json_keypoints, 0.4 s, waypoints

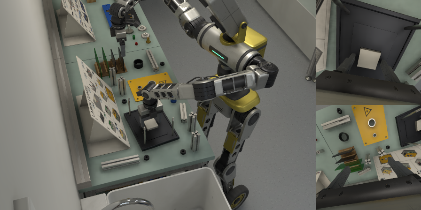R 360 -420 257, 0 0 -100, 40 92 0, 110. L 431 -86 36, 0 0 -100, -97 25 0, 74. Base. Camera 1186 955 1475, -42 -55 -72, -79 61 0
{"right": {"points": [360.5, -419.9, 377.1, 334.1, -479.3, 257.1, 386.3, -360.3, 257.1]}, "left": {"points": [431.3, -86.0, 156.1, 385.6, -74.4, 36.1, 476.9, -97.5, 36.1]}, "base": [0.0, 0.0, 0.000]}

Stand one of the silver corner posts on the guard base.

{"right": {"points": [360.5, -419.9, 377.2, 334.0, -479.3, 257.2, 386.2, -360.2, 257.2]}, "left": {"points": [418.3, -74.3, 246.0, 374.8, -69.2, 125.9, 462.5, -79.6, 126.1]}}
